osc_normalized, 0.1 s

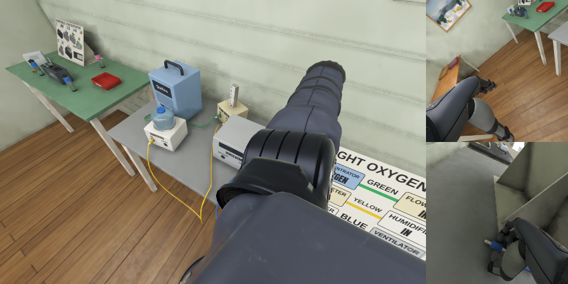R -45 -656 3, -10 -20 -97, -93 38 1, 12, tips 17 28 106, 18 66 107, 6 43 74, -10 40 66, -21 39 59. L 430 218 448, 0 0 -100, -100 0 0, 96, tips 15 12 123, 21 -106 124, 4 -106 125, -13 -107 122, -28 -104 102. Base. Head -58 50. Camera 91 -65 721, 34 -55 -77, -85 -53 0

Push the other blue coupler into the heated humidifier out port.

[0.000, 0.000, -0.005, 0.000, 0.000, 0.000, 0.74, 0.000, 0.000, 0.000, 0.000, 0.000, 0.000, 0.000, 0.000, 0.000, 0.000, 0.000, 0.000, 0.000, 0.000, 0.000, 0.000, 0.000, 0.000, 0.000, 0.000, 0.000, -1.00, 0.000, 0.000, 0.000, 0.000, 0.000, 0.000, 0.000, 0.000, 0.000, 0.000, 0.000, 0.000, 0.000, 0.000, 0.000, 0.000, 0.000, 0.000, 0.000, 0.000]
